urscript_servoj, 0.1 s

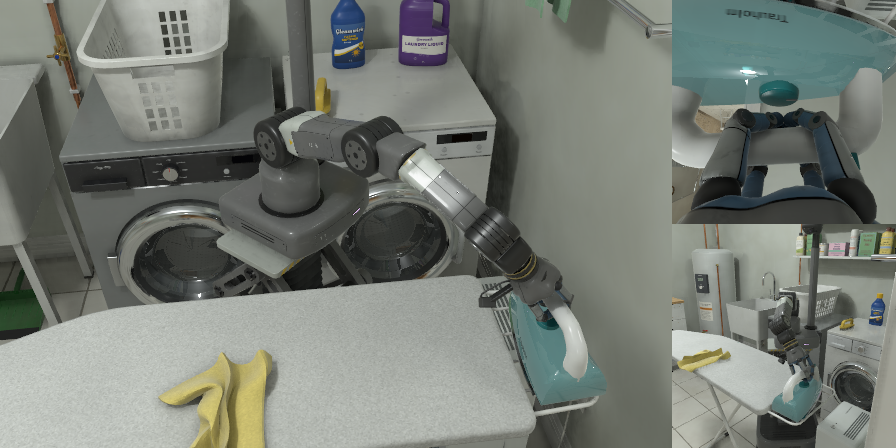R joints 10 64 42 38 57 -118, 642 13 968, 42 45 -79, -14 89 44, 1, tips 0 -10 120, 9 0 121, 0 5 120, -7 0 121. Torso joints 230. Camera 891 -880 1816, -51 61 -61, 78 63 -3
servoj([0.1719, 1.1123, 0.7376, 0.6656, 0.9966, -2.0675])
rq_move(253)
set_thumb([0.000, -0.010, 0.120])
set_index([0.009, 0.000, 0.121])
set_middle([0.000, 0.005, 0.120])
set_ring([-0.007, 0.000, 0.121])
set_torso([0.230])

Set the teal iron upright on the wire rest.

servoj([0.1717, 1.1095, 0.7390, 0.6605, 0.9992, -2.0640])
rq_move(238)
set_thumb([0.000, -0.015, 0.120])
set_index([0.014, 0.000, 0.121])
set_middle([0.000, 0.011, 0.120])
set_ring([-0.012, 0.000, 0.121])
